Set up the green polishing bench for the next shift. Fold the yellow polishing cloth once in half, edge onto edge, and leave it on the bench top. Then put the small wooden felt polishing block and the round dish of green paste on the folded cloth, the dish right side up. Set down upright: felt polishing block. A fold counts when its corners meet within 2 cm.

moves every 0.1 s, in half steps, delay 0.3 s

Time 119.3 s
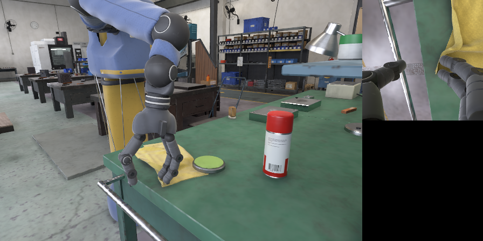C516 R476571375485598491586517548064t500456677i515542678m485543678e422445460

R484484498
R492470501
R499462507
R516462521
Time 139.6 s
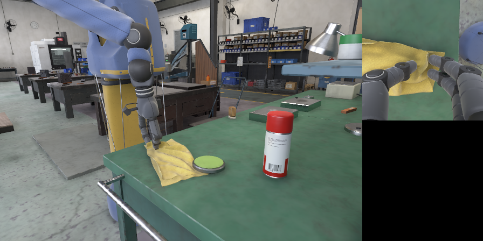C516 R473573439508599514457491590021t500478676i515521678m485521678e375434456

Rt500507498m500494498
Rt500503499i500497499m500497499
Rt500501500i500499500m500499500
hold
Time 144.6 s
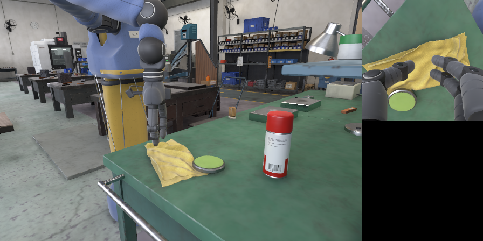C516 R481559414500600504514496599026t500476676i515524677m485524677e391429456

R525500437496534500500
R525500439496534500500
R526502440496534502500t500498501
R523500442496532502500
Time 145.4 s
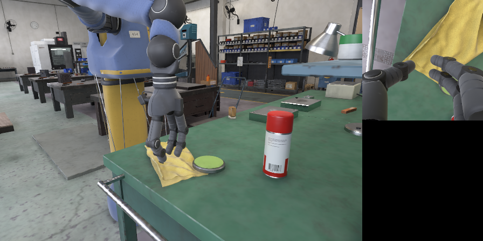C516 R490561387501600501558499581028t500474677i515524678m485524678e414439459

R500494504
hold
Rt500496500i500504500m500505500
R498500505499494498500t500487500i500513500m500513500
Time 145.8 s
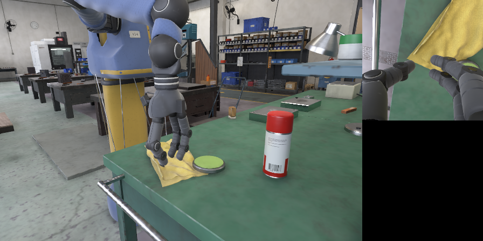C516 R491561384500600500561500579028t500474677i515524678m485524678e416440459

R495500509498488496500t500487500i500513500m500513500
R491500510499480494500
R490502511500472491500e475498493
R489504514500468489500
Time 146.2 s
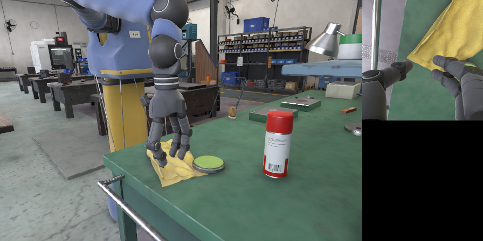C516 R491561385502600499558500582047t500464677i515534678m485534678e414440459

R487504515500468489500
R489504514500468489500
R489502514500466489500
R490502513500466489500
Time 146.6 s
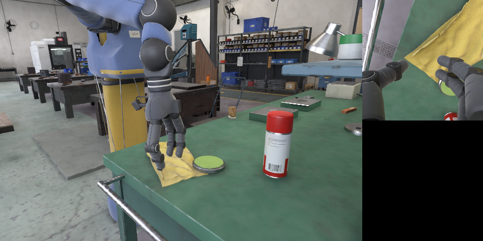C516 R489563387508600500538497592055t500461677i515538678m485538678e405438457

R489504514500468489500
R489504516500468489500
R488504512500468489500
R489504514501468488500
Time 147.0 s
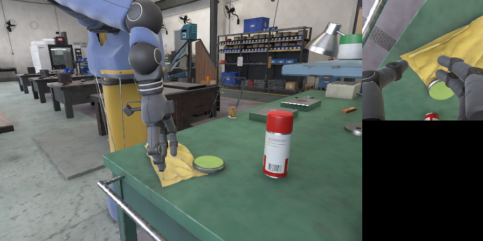C516 R487564389515599503514495599055t500461677i515538678m485538678e397437456

R489504514501468488500
R490504511500468489500
R492502512500470489500
R492502512499476492500e496504500
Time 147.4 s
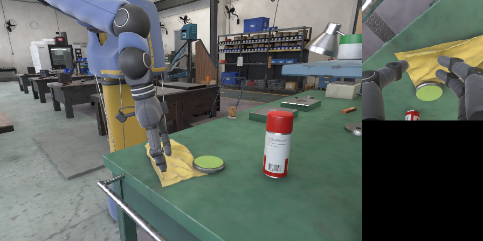C516 R484566392522597507489495599055t500461677i515538678m485538678e390437456

R493500510499484494500e500504500
R498498505500492496500e510504502
hold
R499496503
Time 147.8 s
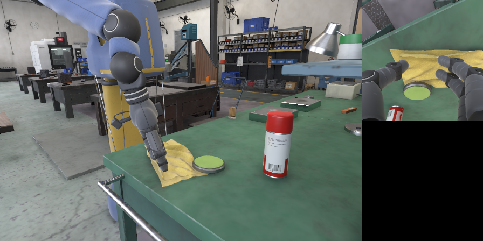C516 R483567394526596511471497596055t500461677i515538678m485538678e387437456

R499494503500500500500
R499496503500498500500
R500498504500492500500
R498502505500486500500
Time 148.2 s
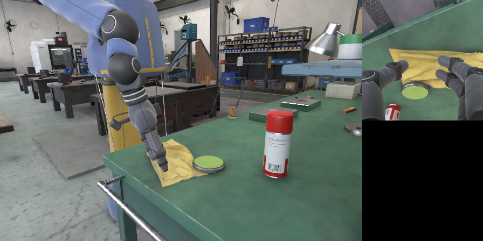C516 R483567394527596512470497595055t500461677i515538678m485538678e387436456

R497506508500480500500e527520501
R496510511501476502500e532528499
R497514508e526532500
R499516507500498500500e512528501
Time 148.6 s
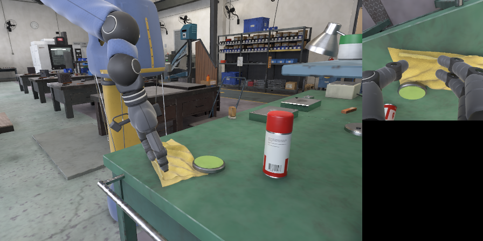C516 R482568394526596514461497592055t500461677i515538678m485538678e389437456

R499506503500512500500
R500502504500520500500
R499504507500522500500
R498502505500522500500
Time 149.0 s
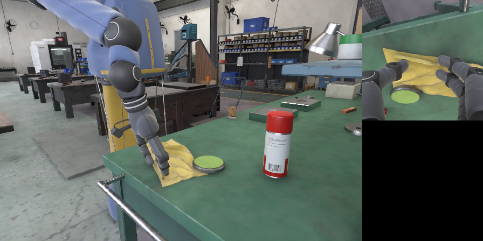C516 R482571395525596515458496591055t500461677i515538678m485538678e390440456

R499504503498516501500
R502504504
R502502504500502500500
hold
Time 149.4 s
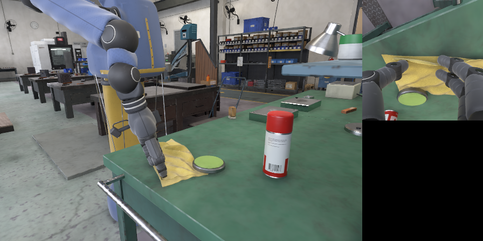C516 R482573395526596511472496596055t500461677i515538678m485538678e385443456

hold
R502500499t500494500i500506501m500505500
R503500497t500486500i500513501m500511500
R503500497t500485499i500515500
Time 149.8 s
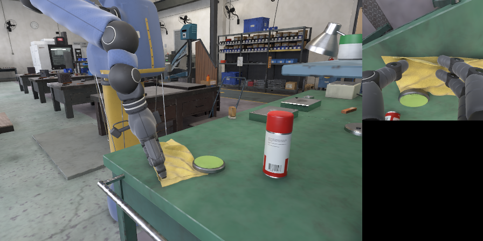C516 R482573395526596511473496596055t500461677i515538678m485538678e386443456

R501500497t500487499i500514500
R501500497i500511500
R501500497497500499500t500496500
R501500497t500504501i500498501m500497500
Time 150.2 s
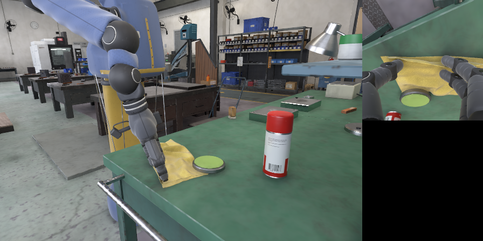C516 R482573394526596512473496596079t500447676i515549678m485548678e387443456

R499500498t500512500i500490500m500493499
R500500500t500518499i500484499m500489499
Rt500516498i500483499m500489499
Rt500510499i500487499m500492499
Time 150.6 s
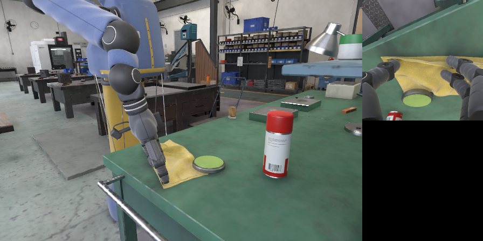C516 R483573392526596511473496596079t500448676i515554678m485546678e388443456

Ri500491500m500494500
Rt500502501
Rt500500501
Ri500496501
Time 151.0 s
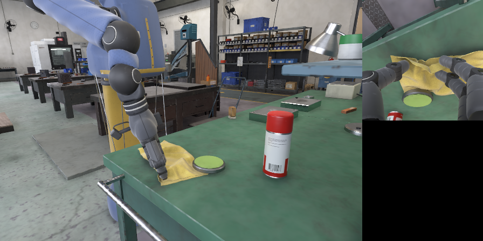C516 R483573392526596511473496596051t500464675i515539677m485535677e388444456

R499500503500500500500m500499501
R498498501505498502500t500499501i500498501m500501501
R500498500509496505500t500498501i500500501m500503501
R502494499516494511500t500497500i500502500m500505500
R500492500522494515500t500496501
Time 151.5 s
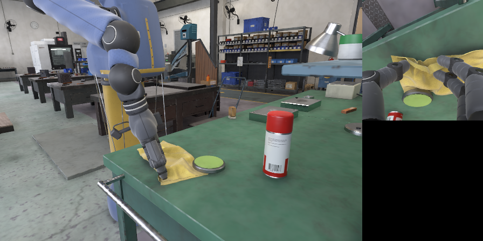C516 R483573392526596512473495596049t500464676i515536678m485533678e390444456

R504494500520494511500t500496501
R505494498513496510500t500496501i500501500m500501500
R508496494507498506500
R512498493t500495501
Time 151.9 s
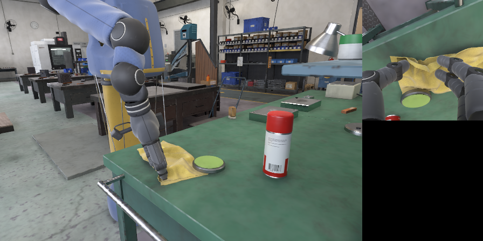C516 R483572392519595525470482594052t500463676i515537678m485537678e408445458

R513498490
R512500488t500495501
R515500489
R512500493
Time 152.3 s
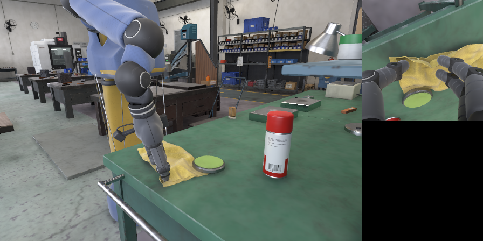C516 R485571389517594529470477592054t500462676i515538678m485538678e421448460

R508500499
hold
hold
R494500507t500496501
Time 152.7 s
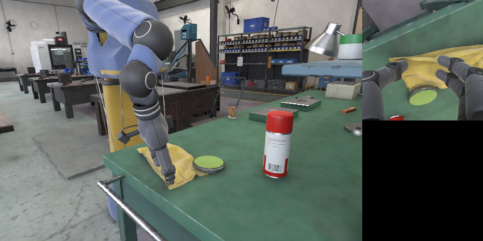C516 R488571386516594529469477592055t500461676i515538678m485538678e429452463

R491496504
R487494501
R482496499
R479494498
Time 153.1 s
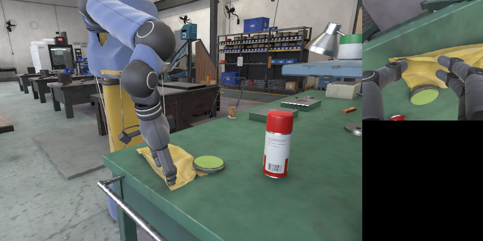C516 R488571386516594529469477592055t500460677i515538678m485538678e429452463

R479490498t500499500
R484484498
R491468504498502501500t500502499
R497456508497506503500t500503499
